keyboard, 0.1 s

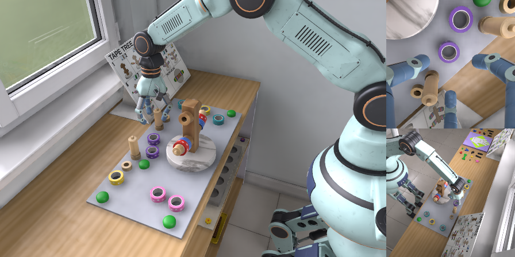R -144 588 790, -5 99 -13, -99 -4 13, 62, tips 0 -39 147, 34 20 147, -34 19 146. Base. Camera 708, 0 63 78, 100 1 0

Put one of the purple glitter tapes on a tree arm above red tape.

> a1 f12 s1 i2 l1
